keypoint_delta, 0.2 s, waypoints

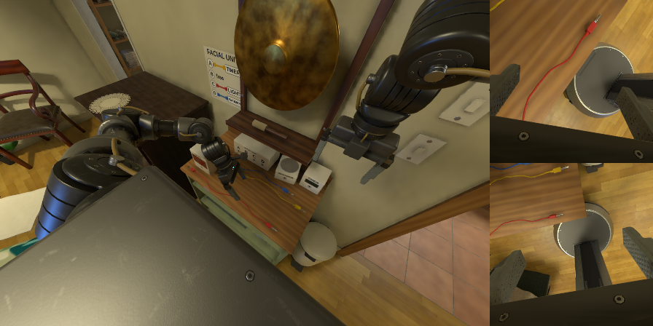R 242 331 251, 0 100 0, 79 0 -61, 110. L -19 612 356, 45 85 -27, -22 -18 -96, 110. Base. Camera 798, 0 78 62, 100 0 0

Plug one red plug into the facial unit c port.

R500500500 L540512472469512501521489486 B500500500
